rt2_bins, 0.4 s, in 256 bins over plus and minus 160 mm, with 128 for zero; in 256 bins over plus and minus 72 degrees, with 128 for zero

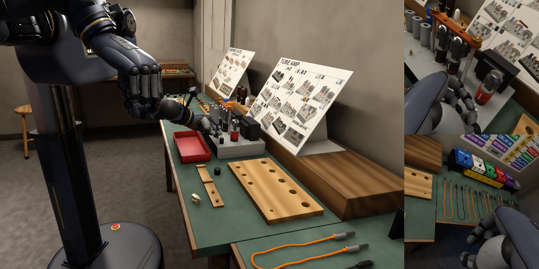R 461 -331 311, 0 0 -100, 100 0 0, 6, tips 15 32 124, 15 62 125, 6 43 74, -10 40 66, -21 39 60. L 511 130 87, 79 -4 -61, 0 -100 7, 0, tips 17 -37 107, 19 -53 108, 7 -44 67, -10 -41 60, -22 -41 54. Base. Camera 690 -723 450, -26 89 -38, 96 29 0

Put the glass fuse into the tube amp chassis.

0 128 128 128 128 128 128 238 128 128 128 128 128 128 128 128 128 128 128 128 128 128 128 128 129 125 128 128 128 254 128 128 128 128 128 128 128 128 128 128 128 128 128 128 128 128 128 128
